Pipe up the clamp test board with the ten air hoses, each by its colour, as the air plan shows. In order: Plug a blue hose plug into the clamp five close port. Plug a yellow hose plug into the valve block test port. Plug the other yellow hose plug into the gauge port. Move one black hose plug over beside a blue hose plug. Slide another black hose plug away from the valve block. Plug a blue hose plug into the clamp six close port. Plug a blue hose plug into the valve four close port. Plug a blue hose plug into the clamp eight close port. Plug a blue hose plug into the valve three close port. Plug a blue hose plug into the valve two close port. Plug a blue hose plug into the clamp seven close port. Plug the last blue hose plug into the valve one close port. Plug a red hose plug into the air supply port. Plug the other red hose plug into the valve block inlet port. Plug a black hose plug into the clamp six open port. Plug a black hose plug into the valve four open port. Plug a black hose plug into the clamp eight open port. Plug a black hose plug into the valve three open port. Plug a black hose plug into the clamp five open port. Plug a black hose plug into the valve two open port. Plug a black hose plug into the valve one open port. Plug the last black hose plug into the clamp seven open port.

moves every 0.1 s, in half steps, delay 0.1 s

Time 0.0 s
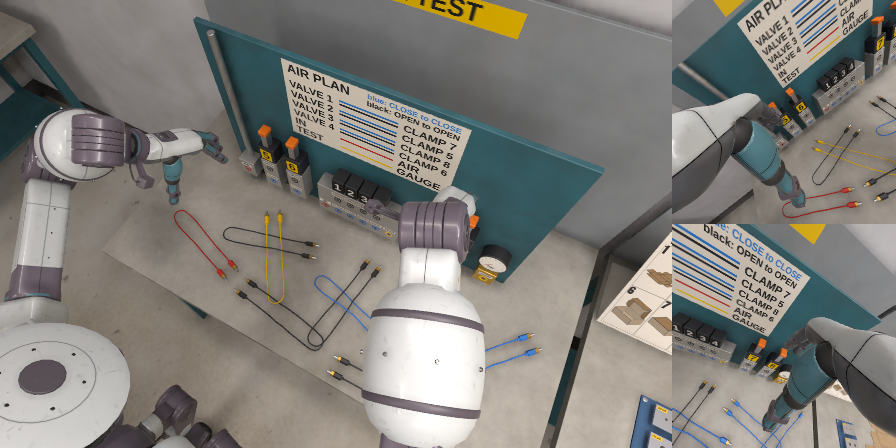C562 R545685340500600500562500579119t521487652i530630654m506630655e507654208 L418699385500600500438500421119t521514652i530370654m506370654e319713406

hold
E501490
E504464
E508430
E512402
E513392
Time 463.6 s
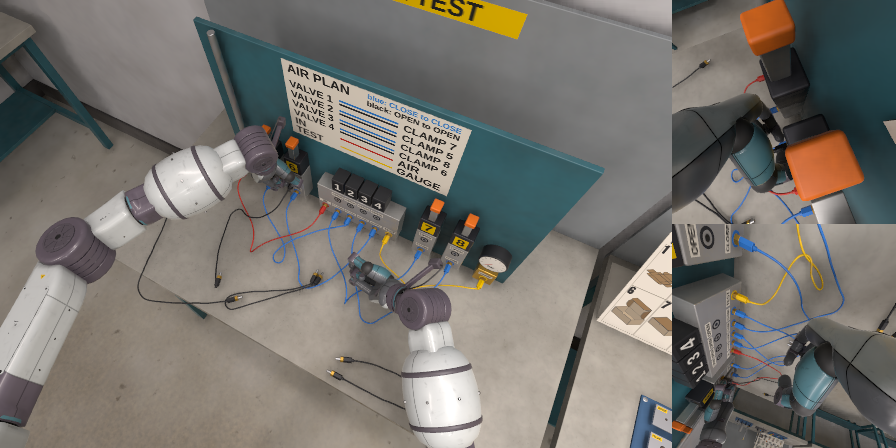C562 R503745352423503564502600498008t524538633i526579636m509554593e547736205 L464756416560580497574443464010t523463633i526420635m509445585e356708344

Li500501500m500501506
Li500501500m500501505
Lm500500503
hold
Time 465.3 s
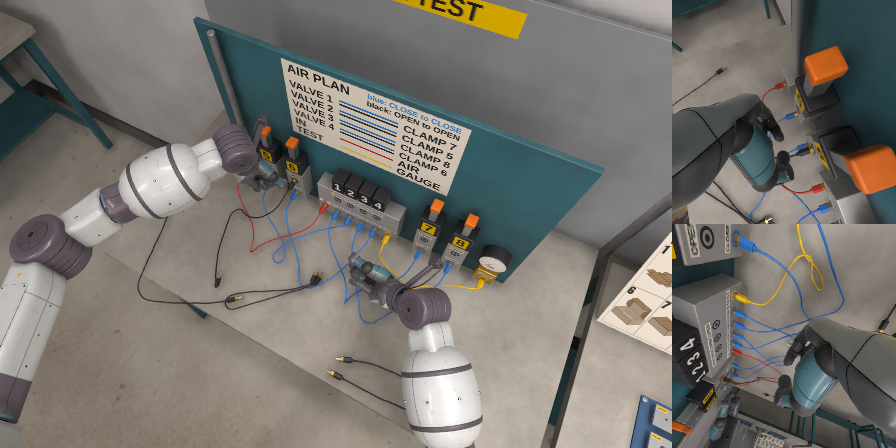C562 R503745352423503564502600498008t524538633i526579636m509554593e547736204 L453749410559580497574444464009t524462633i526421635m509445593e343705345

R546498472 L447496458507498512500
R554500470 L438498450508498514500
R559500470 L433504448507498517500e440492494
R559500470 L436508446508498518500
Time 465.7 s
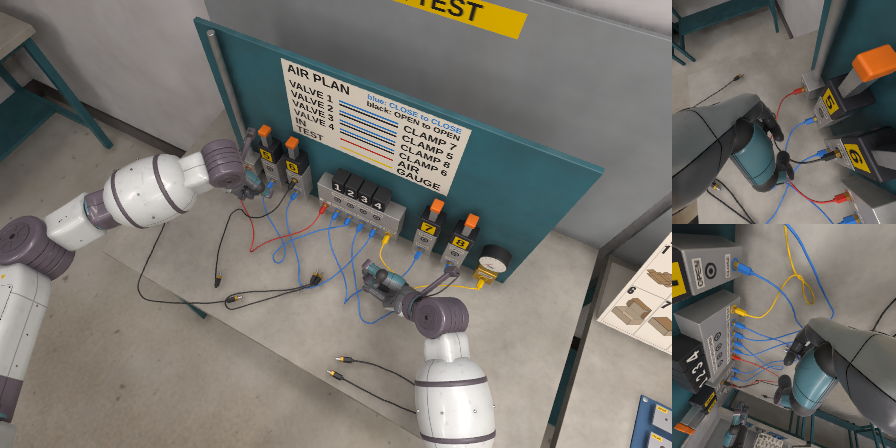C562 R514745346424503564502600498008t524538633i526579636m509554593e549735198 L441749400552586503580453462009t524462633i526421635m509445593e332705344

R557498467 L438510450508498518500
R559500466 L440516449509498520500
R558496468500502500500 L440518449509498520500e462496493
R556500469e510486469 L439522447510498522500
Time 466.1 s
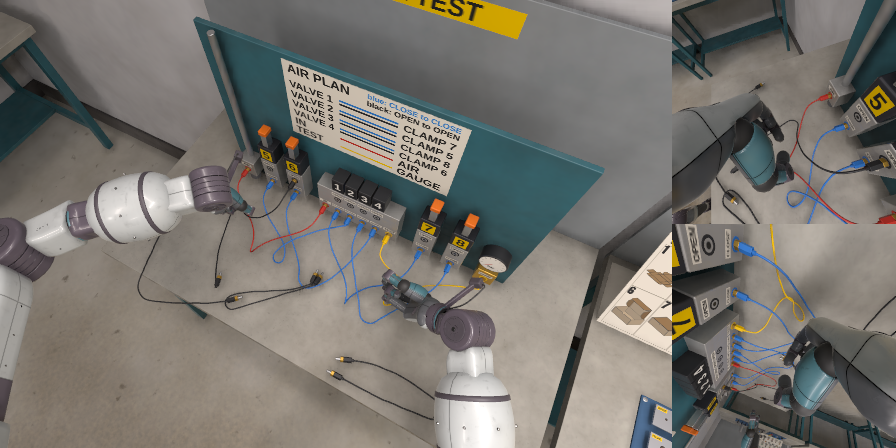C562 R526745340424503565502600498008t524538633i526579636m509554593e551734192 L428752390540591511586467461009t524462633i526421635m509445593e322704342

R557500467 L441530450510500522500
R559500466 L447540454512502521500
R559500466 L455550459511502519500
R558500468 L461556462511502519500e483514493
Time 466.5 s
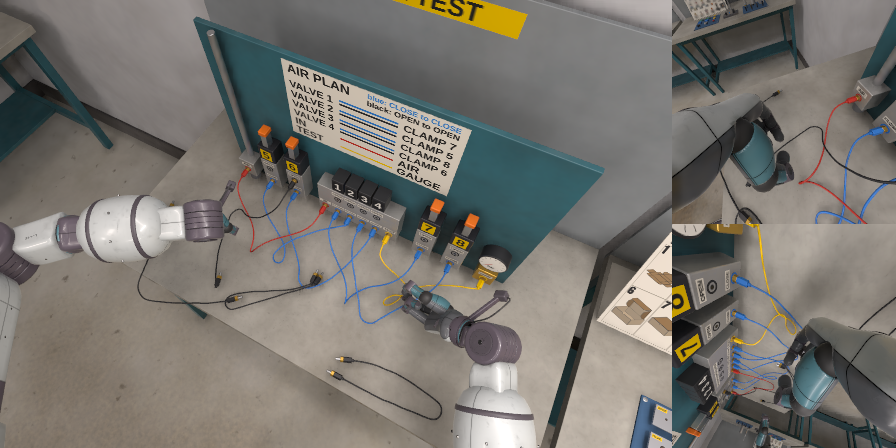C562 R537745333424503565502600498008t524538633i526579636m509554593e552732186 L417759381527594518589482458009t524462633i526421635m509445593e315706341

R559498470501500497500 L460562465511502519500
R558500468 L463564466511502517500
R553502471 L468564470510500515500e493522495
R544502476 L476556477508500511500
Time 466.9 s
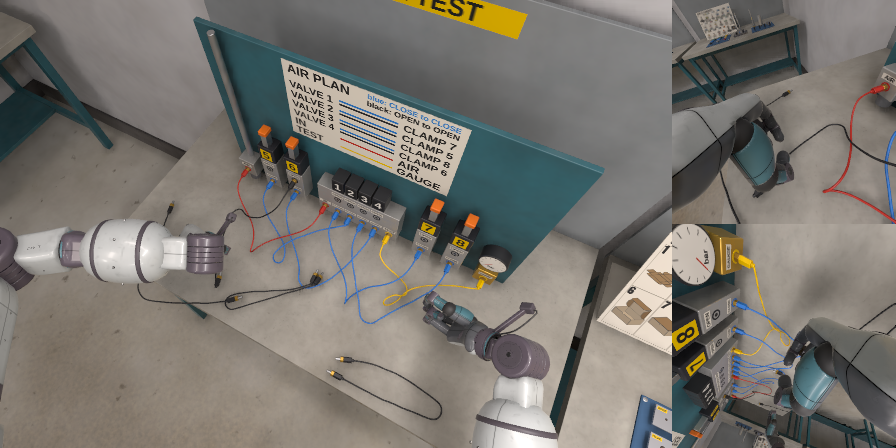C562 R549745326424504565503600498008t524538633i526579636m509554593e553730182 L408772375517595526590496456009t524462633i526421635m509445593e313710339

R535500481 L484544484506502511500
R525500484 L490534490504502507500
L497516495502500504500
R504498498 L498506496
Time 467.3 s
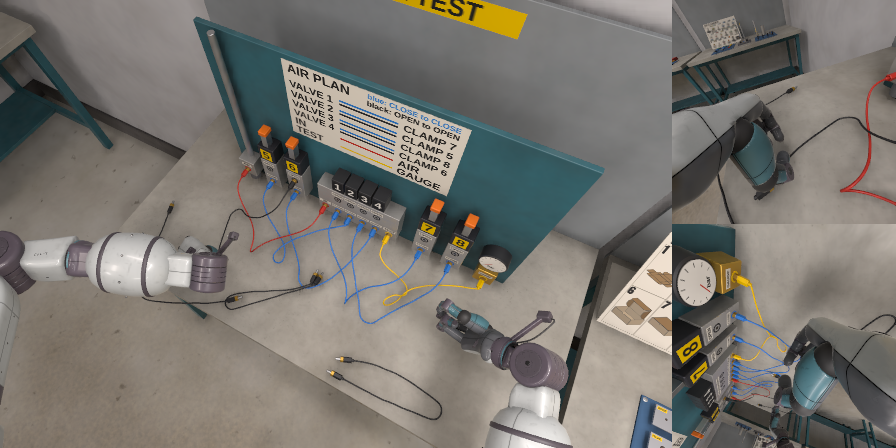C562 R555745323424504565503600498008t524538633i526579636m509554593e553729181 L406779372512595529589502455009t524462633i526421635m509445593e313713339

hold
hold
L502510504500502500500
L502520508500504500500
L503530510500506500500
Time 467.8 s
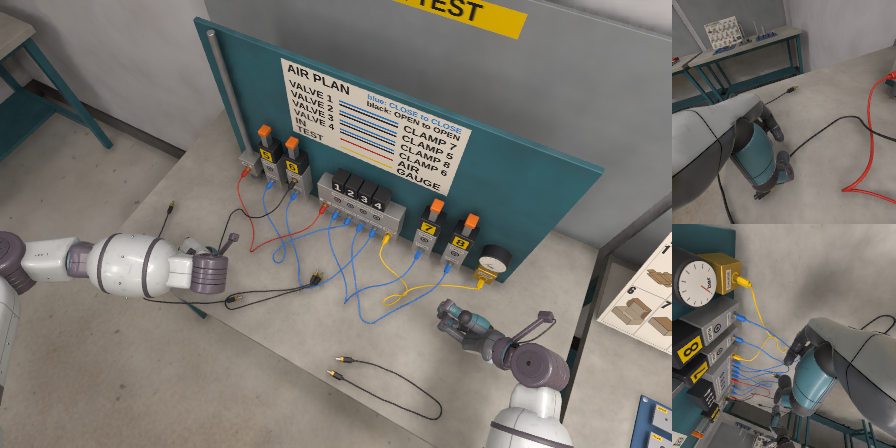C562 R554744323424504565503600498008t524538633i526579636m509554593e553729181 L406780373512595529589502455009t524462633i526421635m509445593e313714339

L503532510500506500500e498504501
L500532504500506500500
L500528500
L499522498
